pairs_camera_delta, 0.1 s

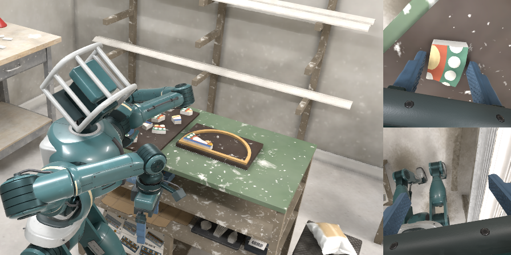R -116 257 1198, -8 86 50, -21 47 -85, 110. L -287 38 2113, -8 86 50, -20 -50 84, 58. Base. Camera 1965, 8 -86 -50

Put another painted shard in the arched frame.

L: position x=+0 y=+0 z=+0 grip=-21
